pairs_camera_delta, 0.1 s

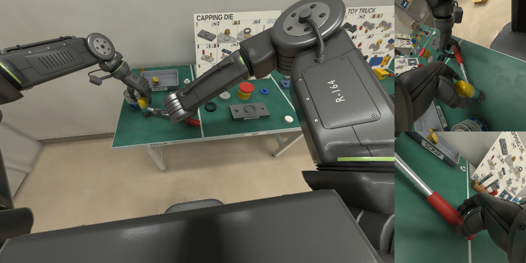R -45 -54 573, 0 54 84, 22 -82 53, 22, tips 12 21 104, 19 56 105, 5 55 105, -9 36 47, -18 35 42. L -221 -123 537, -16 49 86, -98 -17 -9, 27, tips 13 -12 104, 12 -66 105, 5 -36 61, -8 -33 52, -18 -33 48. Base. Camera 479, 0 -55 -84

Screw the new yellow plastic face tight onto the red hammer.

R: position x=+0 y=+2 z=+2 rotation rx=-0.1 ry=+0.1 rz=-0.1 grip=-15 thumb thumb_x=+1 thumb_y=+18 thumb_z=-5 index index_x=+0 index_y=-9 index_z=-3 middle middle_x=+1 middle_y=-6 middle_z=-2 ring ring_x=+0 ring_y=+0 ring_z=+0 little little_x=+0 little_y=+0 little_z=+0 | L: position x=+0 y=+0 z=+1 rotation rx=+2.5 ry=-6.0 rz=-11.0 grip=+1 thumb thumb_x=+0 thumb_y=+0 thumb_z=+0 index index_x=+0 index_y=+0 index_z=+0 middle middle_x=+0 middle_y=+0 middle_z=+1 ring ring_x=+0 ring_y=+0 ring_z=+2 little little_x=+0 little_y=+0 little_z=+2 | base forward=+0 left=+0 turn_left=+0.0
